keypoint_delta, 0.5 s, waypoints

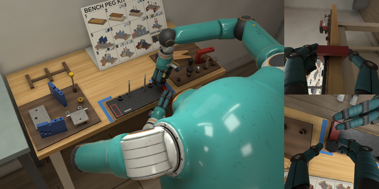R 118 875 851, 0 100 1, -64 1 -76, 44, tips 0 -31 145, 12 30 147, -12 30 147. L 146 939 796, 43 0 90, -1 100 0, 70, tips 0 47 146, 12 -41 147, -12 -40 146. Base. Camera 934, 2 75 66, 100 -3 0

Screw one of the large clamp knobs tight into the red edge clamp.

R498499501433500510566500490t500500500i500500500m500500500 L500500500500485501499514501t500474497i500517498m500517498 B500500500
